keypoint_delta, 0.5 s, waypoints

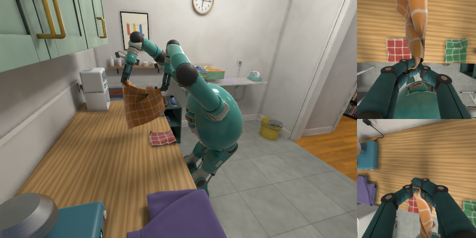R -289 211 882, -27 88 -38, -34 28 90, 0, tips 0 -5 146, 12 -1 146, -12 5 147. L -81 265 949, -23 97 -4, -22 -1 97, 0, tips 0 5 146, 12 -7 147, -12 -4 148. Base. Camera 1433, 1 44 90, 100 -3 0

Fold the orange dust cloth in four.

R506497512478492498474492507t500520489i500487493m500485493 L491551513451482492451482492t500478488i500517491m500518490 B500500500
